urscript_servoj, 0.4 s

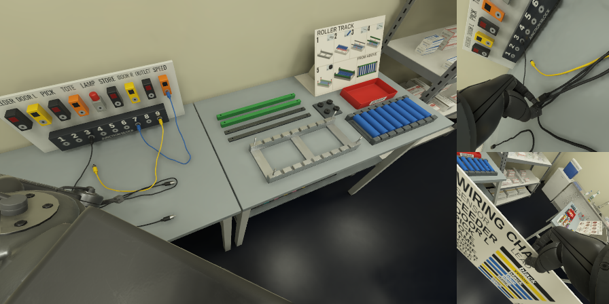R joints 41 113 -44 65 109 -71 -7, 287 -726 1273, -16 11 -98, 83 -52 -19, 0, tips 12 34 104, 18 44 105, 3 43 104, -11 41 102, -23 41 92. L joints 52 96 -124 121 3 -67 132, 167 522 897, -20 17 -96, -52 -86 -4, 2, tips 12 -29 105, 13 -50 106, 6 -37 54, -8 -34 49, -18 -34 44. Torso joints 874. Base. Head 23 54. Camera 118 27 1534, 53 23 -81, 39 -92 0
servoj([0.7181, 1.9667, -0.7598, 1.1431, 1.9036, -1.2402, -0.1262]) # right
rq_move(255) # right
set_thumb([0.012, 0.034, 0.104]) # right
set_index([0.018, 0.044, 0.105]) # right
set_middle([0.003, 0.043, 0.104]) # right
set_ring([-0.011, 0.041, 0.102]) # right
set_little([-0.023, 0.041, 0.092]) # right
servoj([0.9030, 1.6756, -2.1693, 2.1115, 0.0507, -1.1681, 2.3056]) # left
rq_move(248) # left
set_thumb([0.012, -0.029, 0.105]) # left
set_index([0.013, -0.050, 0.106]) # left
set_middle([0.006, -0.037, 0.054]) # left
set_ring([-0.008, -0.034, 0.049]) # left
set_little([-0.018, -0.034, 0.044]) # left
set_torso([0.874])
set_base([0.000, 0.000, 0.0000])
set_head([0.4005, 0.9509])

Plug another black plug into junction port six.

servoj([0.7174, 1.9677, -0.7576, 1.1434, 1.9034, -1.2420, -0.1258]) # right
set_thumb([0.012, 0.063, 0.088]) # right
set_index([0.016, 0.023, 0.093]) # right
set_middle([0.004, 0.037, 0.101]) # right
set_ring([-0.010, 0.036, 0.099]) # right
servoj([0.9068, 1.7101, -2.1520, 2.1398, 0.0556, -1.1684, 2.2754]) # left
rq_move(255) # left
set_thumb([0.013, -0.039, 0.102]) # left
set_index([0.015, -0.041, 0.103]) # left
set_middle([0.006, -0.038, 0.055]) # left
set_little([-0.018, -0.035, 0.045]) # left
